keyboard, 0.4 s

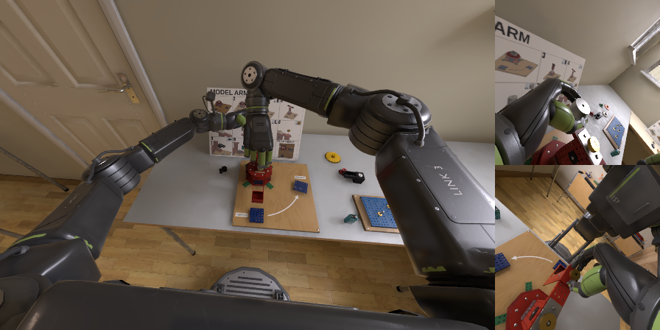R 43 378 329, -3 100 -2, 8 -2 -100, 25, tips 15 26 124, 24 66 125, 7 67 125, -10 40 66, -21 39 60. L 55 376 491, 88 24 -41, -42 0 -91, 32, tips 15 -23 124, 23 -70 125, 6 -70 125, -10 -43 56, -22 -42 51. Base. Head 5 50. Camera 1395, 0 77 63, 100 0 0

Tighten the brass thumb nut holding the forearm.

R> a1 f1 w1 e6 x19 thumb 1 6 -2 index -1 -2 -1 middle -1 -1 -1 ring 0 0 -1 little 0 0 -2 L> x15
